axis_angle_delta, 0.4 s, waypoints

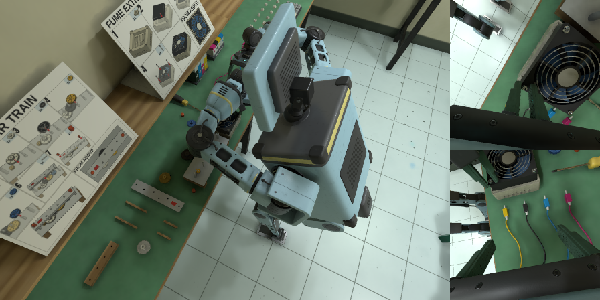R 451 -264 904, 1 50 -86, 100 0 1, 110. L 394 -114 878, 0 0 -100, 95 33 0, 15. Base. Camera 119 595 1892, 21 -43 -88, -90 -43 0

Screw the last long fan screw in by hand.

right position: 0.0 0.0 0.0
left position: 0.0 0.0 0.0; rotation: 0.00 0.00 1.00 36.8
base: 0.0 0.0 0.0
